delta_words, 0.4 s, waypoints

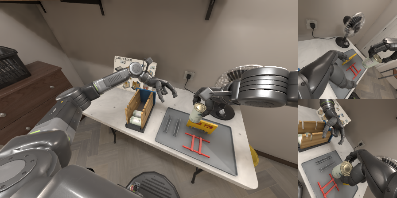R 214 333 268, 1 100 0, -8 0 100, 45, tips 15 15 124, 24 75 125, 6 75 125, -10 43 56, -22 42 51. L 100 367 370, 43 50 -75, -79 -20 -58, 78, tips 15 0 124, 23 -93 126, 6 -93 125, -10 -40 66, -21 -39 59. Base. Head 20 43. Camera 646, -1 72 70, 100 1 0

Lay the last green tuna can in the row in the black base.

R left 7 up 2 near 1 ccw 1 close 15t502527494i498485497m500486496r500500500l500500500 L right 64 up 11 near 32 tipnear 14 cw 6 tipright 19 open 1t500500500i500500500m500500500r500500500l500500500 B500500500
